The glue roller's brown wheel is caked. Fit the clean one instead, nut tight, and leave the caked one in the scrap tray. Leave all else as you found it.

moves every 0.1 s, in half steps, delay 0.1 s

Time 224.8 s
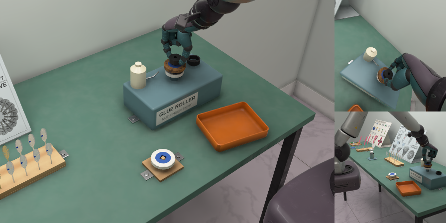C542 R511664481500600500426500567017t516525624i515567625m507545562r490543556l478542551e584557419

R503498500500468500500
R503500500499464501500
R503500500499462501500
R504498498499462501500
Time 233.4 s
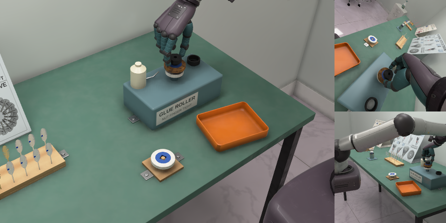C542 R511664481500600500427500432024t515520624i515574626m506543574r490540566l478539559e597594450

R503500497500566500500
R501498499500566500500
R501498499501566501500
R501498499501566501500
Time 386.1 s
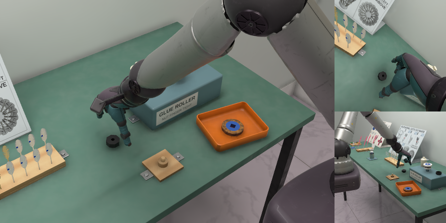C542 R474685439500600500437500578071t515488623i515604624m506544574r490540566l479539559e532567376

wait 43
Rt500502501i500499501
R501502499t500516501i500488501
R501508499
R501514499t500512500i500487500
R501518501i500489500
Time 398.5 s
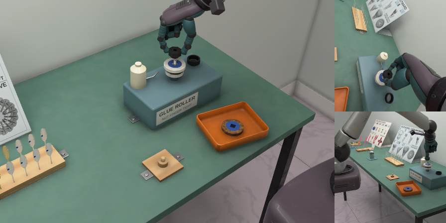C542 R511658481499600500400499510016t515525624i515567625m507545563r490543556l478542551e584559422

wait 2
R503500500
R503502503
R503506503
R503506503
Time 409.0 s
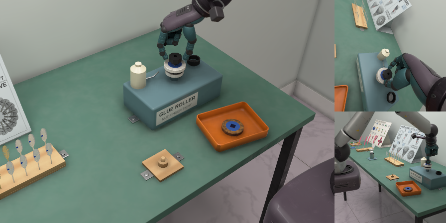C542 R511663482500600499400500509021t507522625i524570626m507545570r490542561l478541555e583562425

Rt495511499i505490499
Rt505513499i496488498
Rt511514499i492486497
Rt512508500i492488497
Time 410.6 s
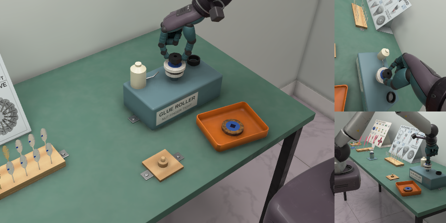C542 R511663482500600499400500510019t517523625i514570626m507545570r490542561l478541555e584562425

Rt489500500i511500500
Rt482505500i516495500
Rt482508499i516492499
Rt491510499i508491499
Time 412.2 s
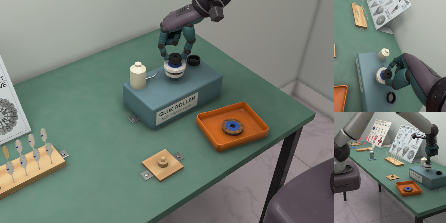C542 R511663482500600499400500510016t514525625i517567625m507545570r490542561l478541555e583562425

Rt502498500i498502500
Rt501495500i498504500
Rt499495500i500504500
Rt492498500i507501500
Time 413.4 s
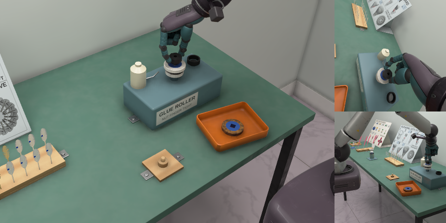C542 R511663482500600499400500509005t499533625i532562626m507545570r490542561l478541555e583562425

Rt513507499i492489496
Rt513509498i492489495
Rt514510497i492489495
Rt513511496i492488495
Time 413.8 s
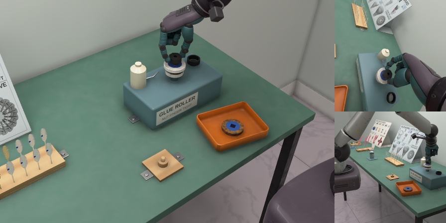C542 R511663482500600499400500509012t505528625i527565626m507545570r490542561l478541555e583562425

Rt513513496i492487496
Rt511514496i494486496
Rt509515496
Rt504499500i498500500
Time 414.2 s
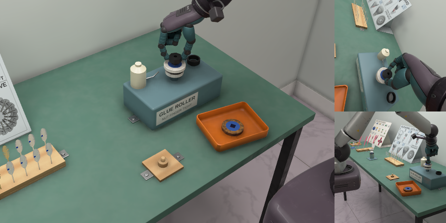C542 R511663482500600499400500510016t515525625i516568625m507545570r490542561l478541555e584562425

Rt502496500i499503500
Rt500495500i499504500
Rt495497499i504503499
Rt487501500i512499500
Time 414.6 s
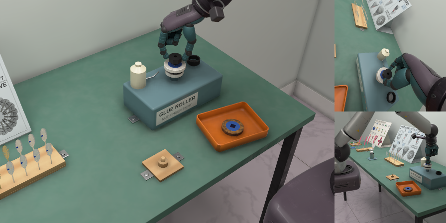C542 R511662482500600499400500509022t517521625i515571626m507545570r490542561l478541555e583562425

Rt482506500i517494500
Rt484509500i515492500
Rt493510499i507491499
Rt504512499i498489498
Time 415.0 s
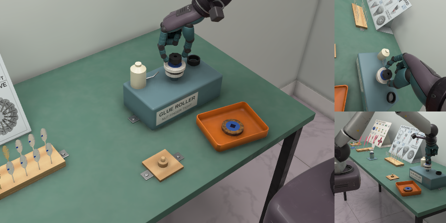C542 R511663482500600499400500509014t497527625i533565625m507545570r490542561l478541555e583562425

Rt510514499i492486497
Rt512509500i492488497
Rt512508500
Rt512508499i492489496
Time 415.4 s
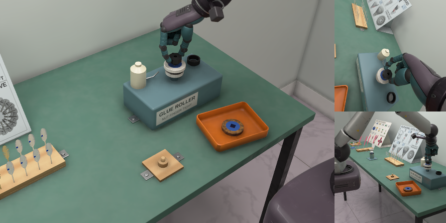C542 R511662482500600499400500509006t500532625i532562626m507545570r490542561l478541555e583562425

Rt513508498i492489495
Rt514509497i491489495
Rt514511497i491488495
Rt513512496i491488495
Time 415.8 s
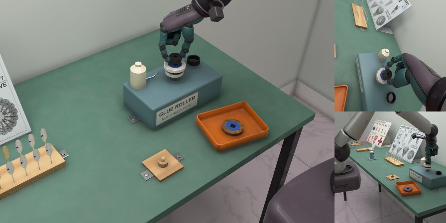C542 R511663482500600499400500509013t506528625i526565626m507545570r490542561l478541555e583562425

Rt512514496i493487496
Rt510515496
Rt505500500i497500500
Rt502497500i498502500
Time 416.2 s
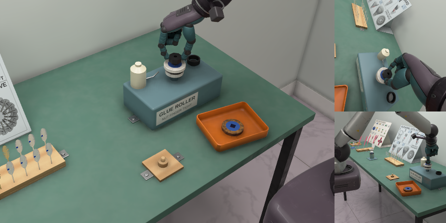C542 R511663482500600499400500510016t516525625i516568625m507545570r490542561l478541555e583562425

Rt501495500i498504500
Rt498497499i501503499
Rt491499500i509501500
Rt484504500i516496500
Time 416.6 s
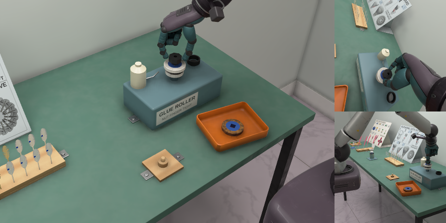C542 R511663482500600499400500509022t516521625i515571625m507545570r490542561l478541555e583562425

Rt482508500i517492500
Rt489510500i510491500
Rt499511500i501489499
Rt508514499i493487497
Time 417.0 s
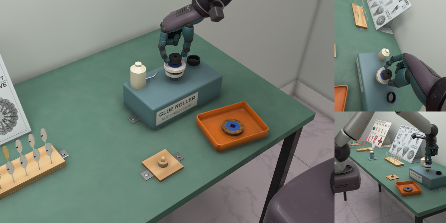C542 R511663482500600499400500510011t497528625i534563625m507545570r490542561l478541555e583562425

Rt511514498i491486495
Rt512508499i492489496
Rt512507499
Rt513507499i492489496
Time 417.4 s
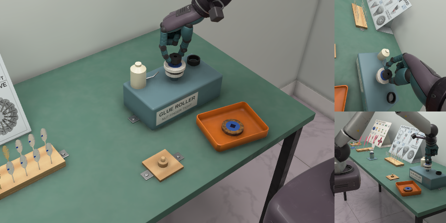C542 R511663482500600499400500509007t500532625i530562626m507545570r490542561l478541555e583562425

Rt514509498
Rt514510497i491489495
Rt514511496i492488495
Rt514512496i493487495
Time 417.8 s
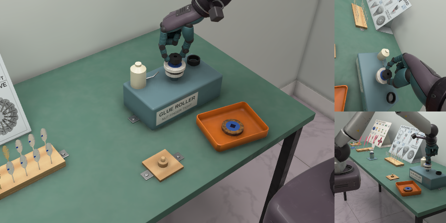C542 R511663482500600499400500509013t507527625i523566626m507545570r490542561l478541555e583562425

Rt512514496i495486496
R503498497
Rt503499500i497501500
Rt501495500i499504500
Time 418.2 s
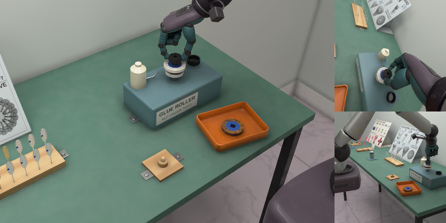C542 R511663482500600499400500510016t517525625i515568625m507545570r490542561l478541555e584562425

Rt500495500
Rt494497500i506502500
Rt486502500i514498500
Rt481507500i517493500
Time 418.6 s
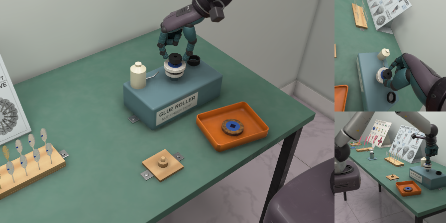C542 R511663482500600499400500509023t513520625i518571626m507545570r490542561l478541555e583562425

Rt485510500i513491500
Rt495511500i504490499
Rt506513499i496488497
Rt511514499i492486496
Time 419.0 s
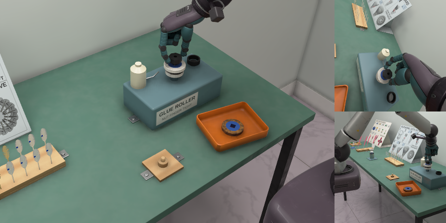C542 R511663482500600499400500509008t497531625i533562625m507545570r490542561l478541555e583562425

Rt513508500i493488497
Rt513507499i493489496
Rt513507499i492489496
Rt513508498i491489495
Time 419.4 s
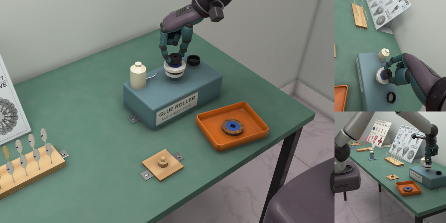C542 R511663482500600499400500510008t501531625i531562626m507545570r490542561l478541555e583562425

Rt514509497i491489495
Rt514511497i491488495
Rt513512496i492487495
Rt512514496i494486496
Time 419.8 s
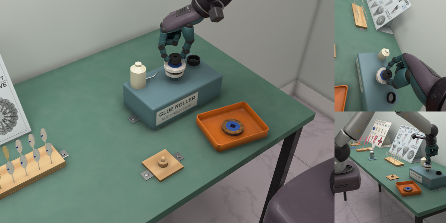C542 R511663482500600499400500509015t509526625i521567625m507545570r490542561l478541555e583562425

Rt510515496
Rt504499500i497500500
Rt502496500i499503500
Rt501495500i499504500
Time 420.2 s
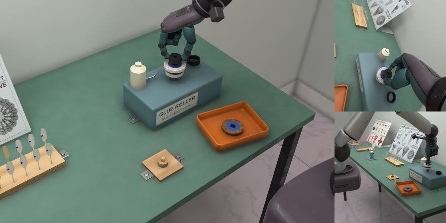C542 R511663482500600499400500510018t516524625i515569626m507545570r490542561l478541555e584562425

Rt497497499i503503499
Rt488500500i510500500
Rt482505500i516495500
Rt483509500i516492500
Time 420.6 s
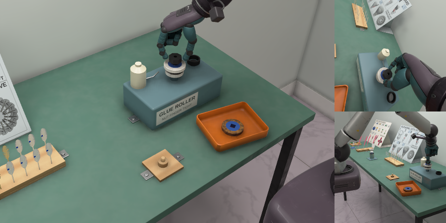C542 R511663482500600499400500510022t510521625i521571625m507545570r490542561l478541555e583562425

Rt491510499i508491499
Rt502512499i500489498
Rt509514499i493486497
Rt511513499i492486496
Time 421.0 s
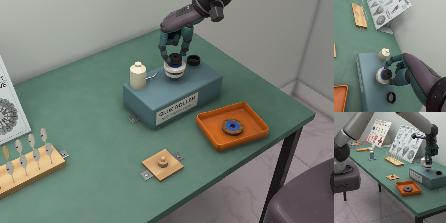C542 R511663482500600499400500510006t499532624i533562625m507545570r490542561l478541555e583562425

Rt512508500i492489497
Rt512507499
Rt514507499i492489496
Rt514508498i492489496
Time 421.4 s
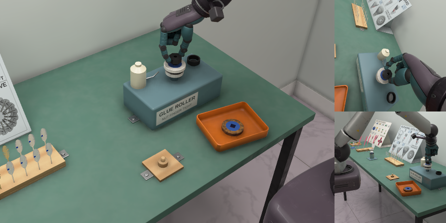C542 R511663482500600499400500510008t501531625i530563626m507545570r490542561l478541555e583562425

Rt515510497i491489495
Rt514511496i491488495
Rt513513496i492487495
Rt511514496
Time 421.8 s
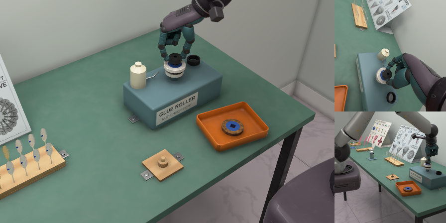C542 R511663482500600499400500509015t510526625i520567626m507545570r490542561l478541555e584562425

Rt509515496i499485496
Rt503498500i499502500
Rt501495500i499504500
Rt498495500i500504500
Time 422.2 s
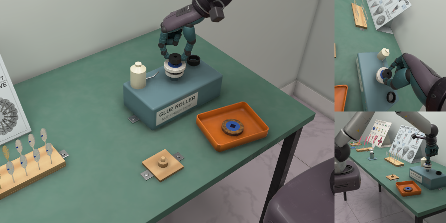C542 R511663482500600499400500510018t517524625i515569625m507545570r490542561l478541555e584562425

Rt492498500i507501500
Rt484503500i514497500
Rt482508500i518493500
Rt487509500i512491500
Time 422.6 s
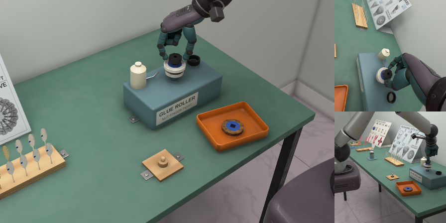C542 R511663482500600499400500510020t506522625i525570625m507545570r490542561l478541555e583562425

R501500499t497511500i503490499
Rt507513499i495487497
Rt511514499i491486496
Rt512508500i492489497
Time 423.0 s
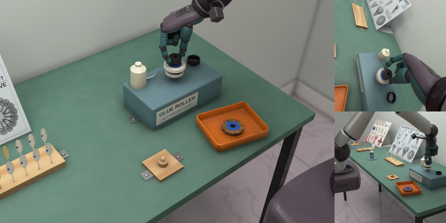C542 R511663482500600499400500510006t499533625i533561625m507545570r490542561l478541555e583562425

Rt512507499
Rt514507499i493489496
Rt513509497i492489495
Rt514510497i491489495
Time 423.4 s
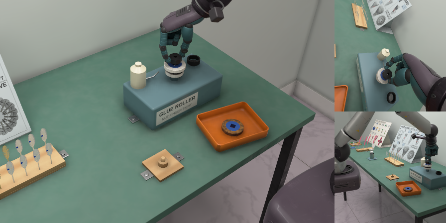C542 R511663482500600499400500509010t503529625i529563626m507545570r490542561l478541555e583562425

Rt513511496i491488495
Rt513513496i492487495
Rt512514496i495486496
hold
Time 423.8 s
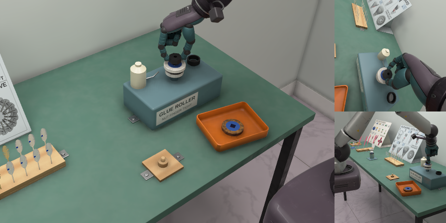C542 R511663482500600499400500509016t513525625i517567625m507545570r490542561l478541555e584562425

Rt503499500i498501500
Rt502496500i499503500
Rt501495500i499504500
Rt495497500i504502500
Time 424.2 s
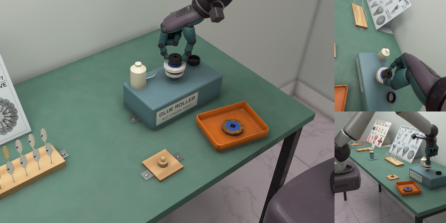C542 R511663482500600499400500510020t517523625i515570625m507545570r490542561l478541555e584562425

Rt487501500i512499500
Rt481506500i517494500
Rt484509500i515492500
Rt493510499i506491499
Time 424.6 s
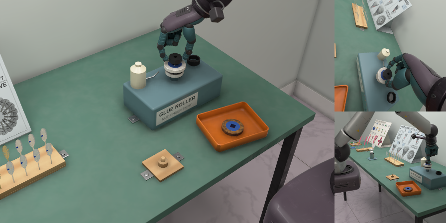C542 R511663482500600499400500509018t502524625i529568626m507545570r490542561l478541555e583562425

Rt504513499i497489498
Rt510514498i492486496
Rt513509500
Ri493489497
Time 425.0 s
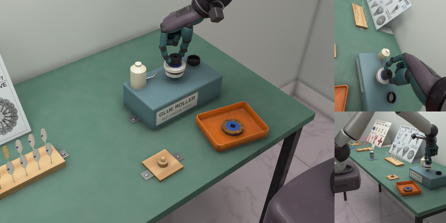C542 R511663482500600499400500510005t499533624i532562625m507545570r490542561l478541555e583562425

Rt513507499i493489496
Rt513508498i492489495
Rt514509497i491489495
Rt514510497i491488495
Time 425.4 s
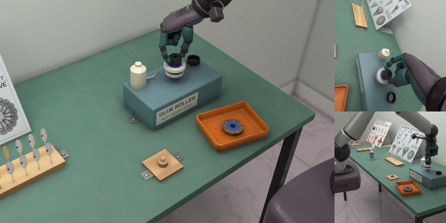C542 R511663482500600499400500509010t504529625i528564625m507545570r490542561l478541555e583562425

Rt513512497i491488496
Rt512513496i493486496
Rt511515496
Rt505500500i497500500
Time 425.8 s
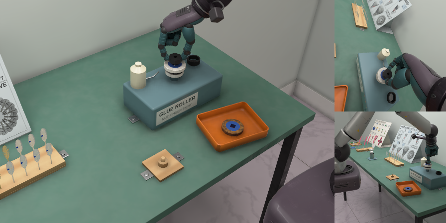C542 R511663482500600499400500509016t514525625i516567626m507545570r490542561l478541555e584562425

R501498499t502497500i499502500
Rt501495500i499504500
Rt498496499i502503499
Rt490499499i509501499
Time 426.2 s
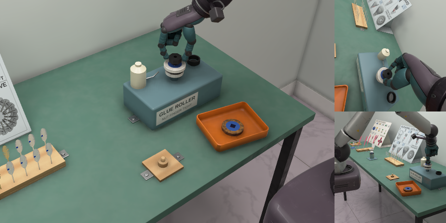C542 R511663482500600499400500509021t517522625i514571626m507545570r490542561l478541555e583562425

Rt483504500i515496500
Rt482508500i517492500
Rt489510500i510491500
Rt500512500i501489499
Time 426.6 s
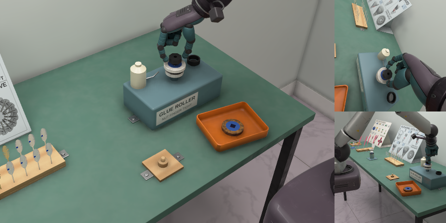C542 R511663482500600499400500510015t499525625i532566625m507545570r490542561l478541555e583562425

Rt508514499i493487497
Rt511514499i491486496
Rt512508500i492489497
Rt513507499i493489496
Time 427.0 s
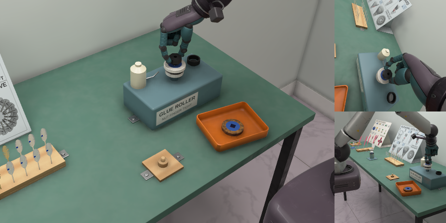C542 R511663482500600499400500510006t499533625i531562625m507545570r490542561l478541555e583562425

Rt513507499i492489496
Rt513509497i492489495
Rt514510497i492488495
Rt514511496i492488495
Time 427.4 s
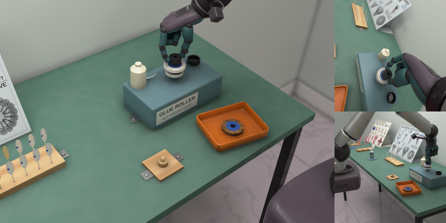C542 R511663482500600499400500509012t504529625i526565626m507545570r490542561l478541555e583562425

Rt514512496i493487495
Rt512514496i495486496
Rt509515496
Rt503499500i498501500
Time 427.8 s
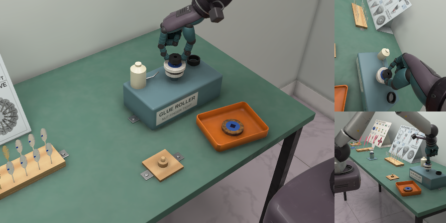C542 R511663482500600499400500510016t516525625i516568625m507545570r490542561l478541555e584562425

Rt502495500i499504500
Rt500495500
Rt494497500i506502500
Rt485502500i513498500
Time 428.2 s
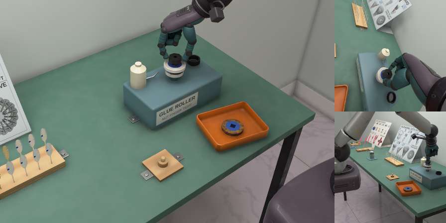C542 R511663482500600499400500509022t517521625i515571625m507545570r490542561l478541555e583562425

Rt481507500i517493500
Rt485510500i513491500
Rt495511500i505490499
Rt505513499i496488497
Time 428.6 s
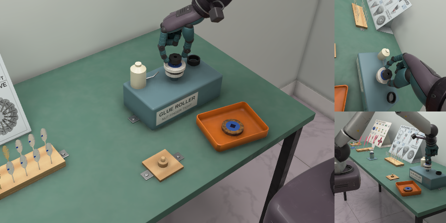C542 R511663482500600499400500509012t497527625i533564626m507545570r490542561l478541555e583562425

Rt511514499i492486496
Rt512508500i492488497
Rt512507499
Rt513507499i492489496
